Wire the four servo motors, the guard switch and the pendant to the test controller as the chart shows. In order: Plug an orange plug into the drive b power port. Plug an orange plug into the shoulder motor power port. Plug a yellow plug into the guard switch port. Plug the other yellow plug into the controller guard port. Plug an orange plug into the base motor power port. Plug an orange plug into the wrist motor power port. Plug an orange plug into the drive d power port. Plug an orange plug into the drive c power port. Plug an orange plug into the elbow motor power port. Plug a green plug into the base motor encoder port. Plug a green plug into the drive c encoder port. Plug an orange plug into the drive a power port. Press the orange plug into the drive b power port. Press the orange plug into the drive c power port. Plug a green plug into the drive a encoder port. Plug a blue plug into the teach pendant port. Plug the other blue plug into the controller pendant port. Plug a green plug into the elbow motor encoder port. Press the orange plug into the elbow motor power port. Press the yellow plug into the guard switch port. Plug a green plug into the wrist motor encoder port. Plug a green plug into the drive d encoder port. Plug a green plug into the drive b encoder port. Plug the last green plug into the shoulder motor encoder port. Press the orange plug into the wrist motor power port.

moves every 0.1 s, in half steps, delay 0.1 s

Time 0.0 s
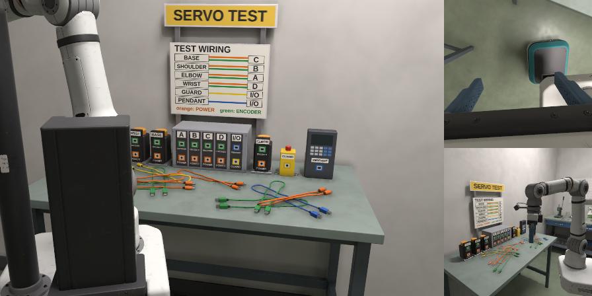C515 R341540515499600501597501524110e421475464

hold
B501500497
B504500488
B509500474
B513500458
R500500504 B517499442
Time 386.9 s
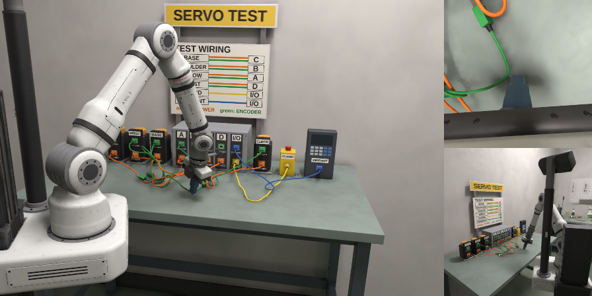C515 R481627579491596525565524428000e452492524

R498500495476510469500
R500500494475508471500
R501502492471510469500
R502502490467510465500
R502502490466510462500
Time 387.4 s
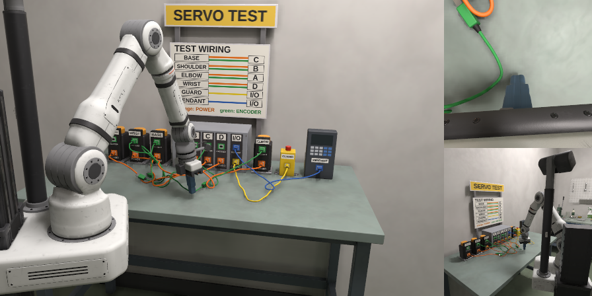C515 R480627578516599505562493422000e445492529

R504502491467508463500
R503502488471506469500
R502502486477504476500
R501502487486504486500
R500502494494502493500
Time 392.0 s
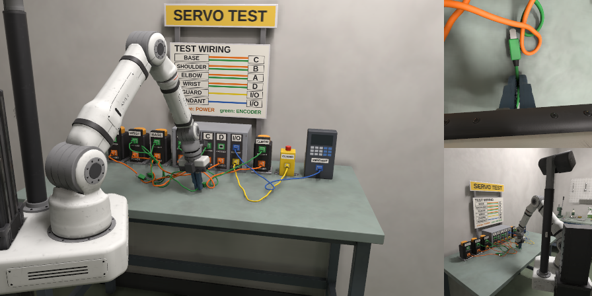C515 R484629594517598509591488461004e447499536

hold
R500494494503502508500
R500488485508506518500
R501486477513510533500
R499488476517514543500
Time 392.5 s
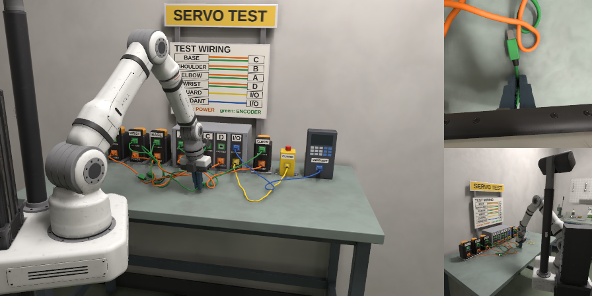C515 R484627591505599513590501457004e450497532

R500492478521518549500
R501496481524518553500
R501498481528518552500
R503498482531516551500
R502498479534516550500
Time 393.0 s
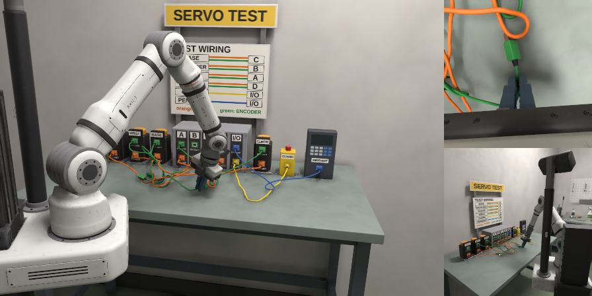C515 R485627586470589533575544450004e462499526

R504496480534516548500
R504498480532514543500
R502498479529512535500
R500498478522508526500
R500498478515506517500
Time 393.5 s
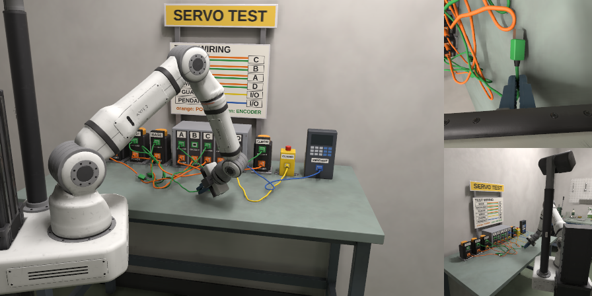C515 R487627581447561559545579459004e479508519

hold
R500500494501500503500
hold
hold
hold
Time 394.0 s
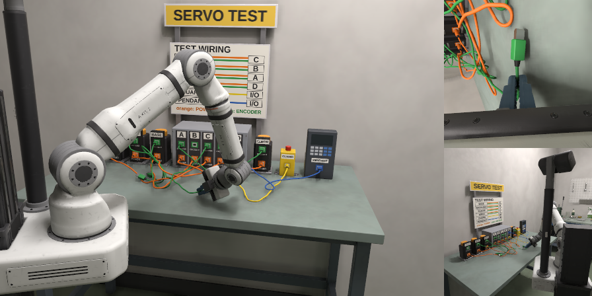C515 R487627578444555562540583462004e483511517

hold
R498500499
hold
R498500499
hold
hold
R500500500500500500520
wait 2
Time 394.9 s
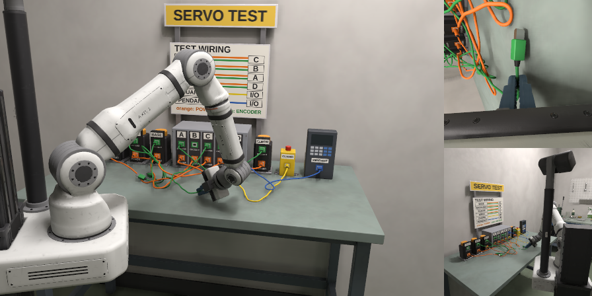C515 R487627578444555562540583462007e482511517

hold
hold
hold
R501494496
R508486490
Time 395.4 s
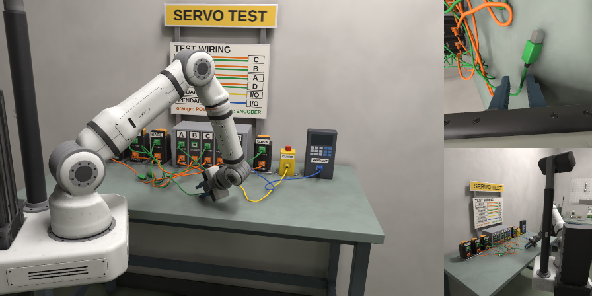C515 R487627578444555562540583462024e482511517

R513478484494502493500
R516476483481504482500
R514474486471508471500
R513474488468512468500
R512478496468516468500
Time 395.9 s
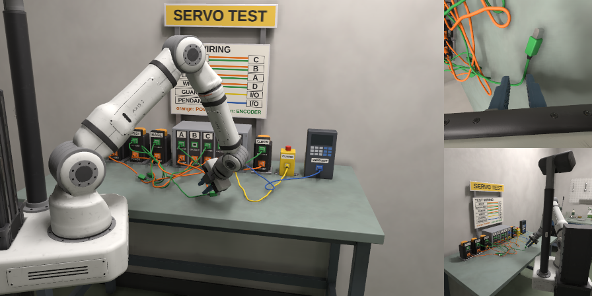C515 R490621574459573554551568447024e473498513

R510484506468518468500
R505490519467520465500
R505494526467522463500
R505494526472520463500
R504496523477518467500
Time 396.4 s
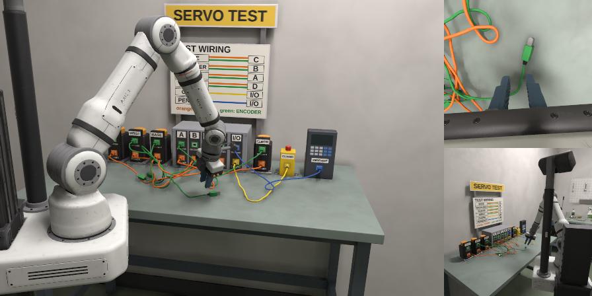C515 R492617578493594535555533423024e456489516

R502496522481516471500
R501500520483514472500
R500502517483510472500
R500504515483510472500
R501504513487510473500
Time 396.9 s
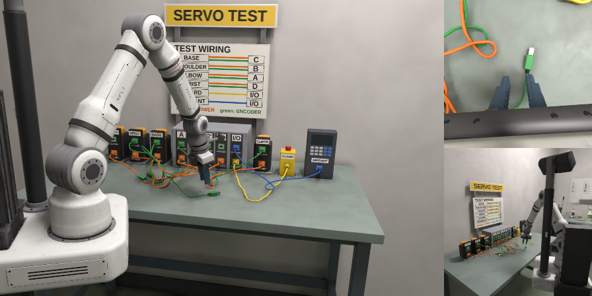C515 R492617582518596521552509415024e448488521

R501508509497508475500
R498512506505504476500
R496512505510502480500
R496508505507500488500
R499502502504500495500
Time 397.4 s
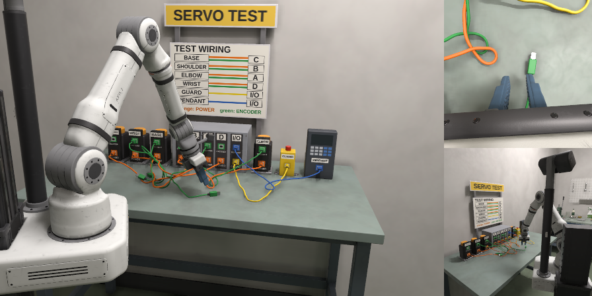C515 R491619585537591520549500413024e444490526

hold
hold
R513504494498510506476
R526508489493518512500
R535512484491522516500
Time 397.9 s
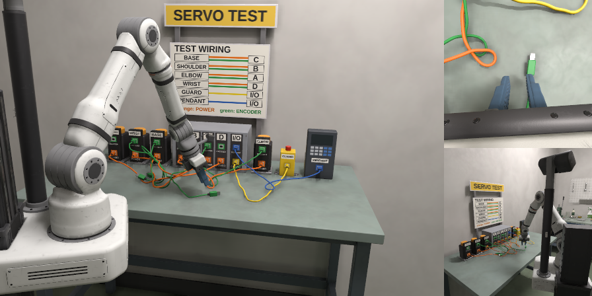C515 R493619584537591519545500411024e444490527

R534512486493522517500
R529510486496522516500
R526510489497520514500
R521508491498514510500
R513506494497508507500
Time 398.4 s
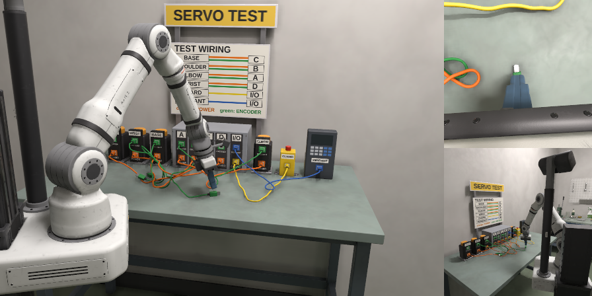C515 R501623580526596508527501404000e452495528

R506510496499504504500
R501514498
R500514500
R499510502
R499506504
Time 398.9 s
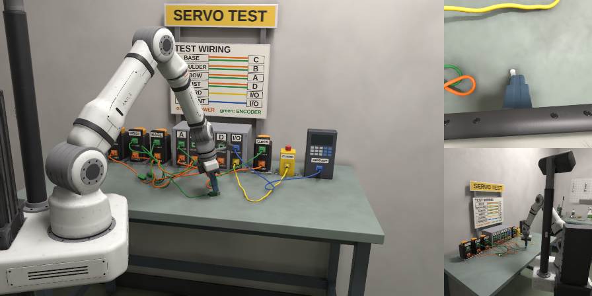C515 R502626579524597507525500403000e454497529

R498500506
R498498510
R497498512
R497498512
R497498512
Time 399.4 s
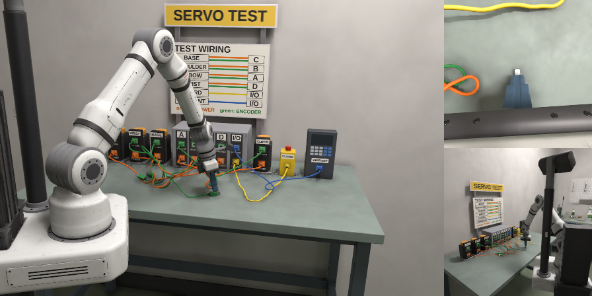C515 R502626581524597506525500403000e453497530

R497500512
R497502512
R497504512
R498504510
R499508508
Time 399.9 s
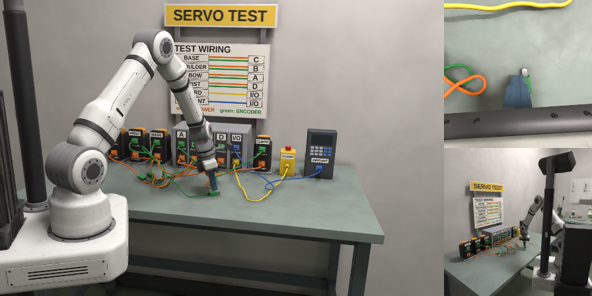C515 R501626584524597507525500403000e453498532

R500510506
R501508503
R501502498
R497492492
R490482487
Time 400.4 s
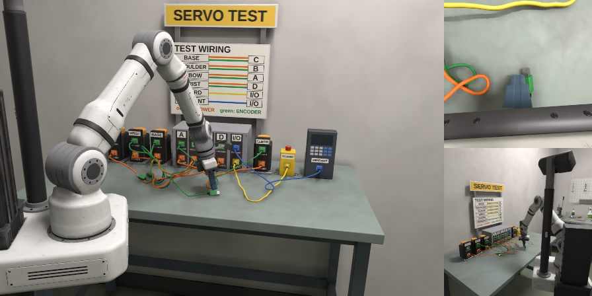C515 R501626585524597506525500403000e453499532

R480468481
R477464478
R483476484
hold
R500500500
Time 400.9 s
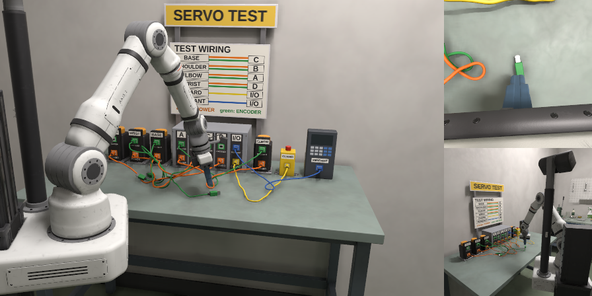C515 R497620581524597507525500403000e449493527

hold
hold
hold
R499506497502500490526
R500512494503498482500
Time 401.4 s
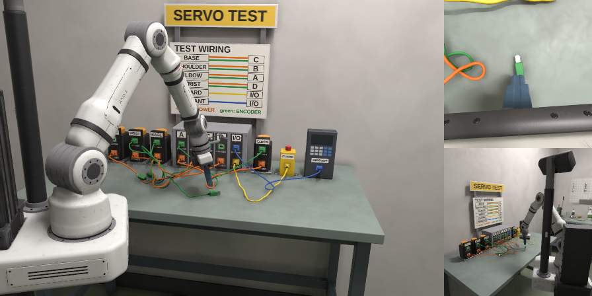C515 R497620581526596507525500403000e448493527

R499514493506496474500
R500512496507496473500
R499510497507498471500
R503510499508498469500
R504510500510496465500
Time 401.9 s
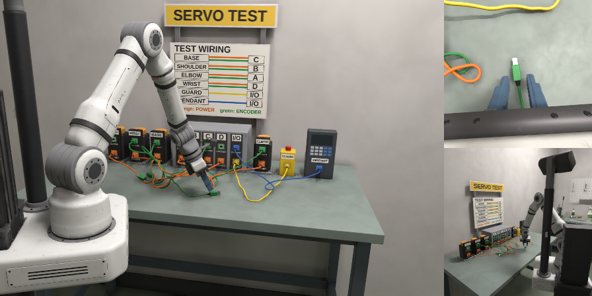C515 R496623580548586513527499404026e445494531

R506510500510496463500
R509512506510496465500
R512518507509496471500
R512520507507496481500
R511516504504498491500
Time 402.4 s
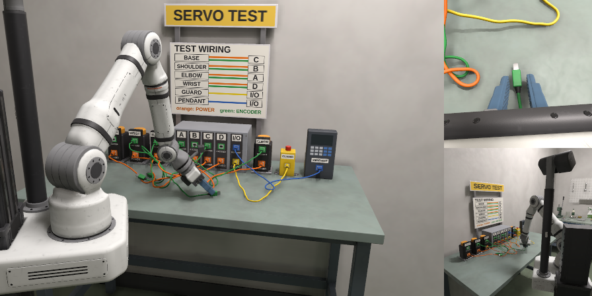C515 R498626580568571521530499405026e443499537

R507510503
hold
hold
hold
R500498500500500500497
hold
